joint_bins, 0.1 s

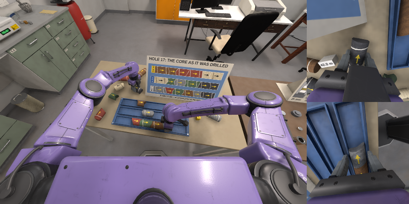R joints 80 39 69 125 -88 -87 35, 331 -89 39, 0 0 -100, -99 16 0, 58. L joints 85 5 52 35 -38 -77 -77, 651 140 30, 0 -1 -100, -84 54 0, 46. Torso joints 845. Base. Head 0 59. Camera 119 0 695, 51 0 -86, 0 -100 0

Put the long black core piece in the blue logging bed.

134 129 129 132 135 125 129 158 135 132 127 137 129 126 132 91 128 128 128 128 128 128
